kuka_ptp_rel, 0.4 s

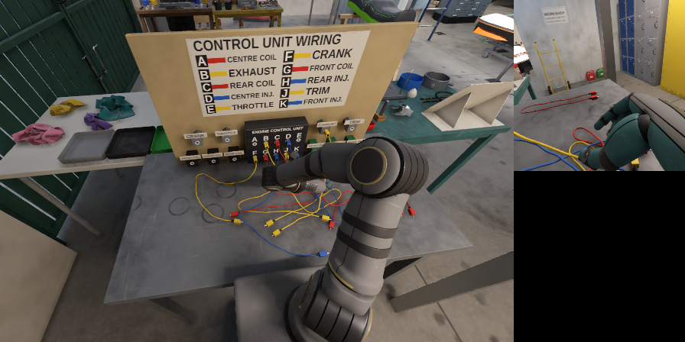R joints 38 33 51 125 94 -88 35, 428 -135 140, 59 -53 -60, -67 -74 0, 18, tips 12 18 104, 13 61 105, 5 36 62. Torso joints 588. Base. Head -8 49. Camera 17 147 707, 65 -9 -75, -14 -99 0

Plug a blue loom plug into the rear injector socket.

PTP_REL {A1 -8.00, A2 7.48, A3 -1.12, A4 0.55, A5 17.52, A6 -8.36, A7 21.66}
GRIP(18.3)
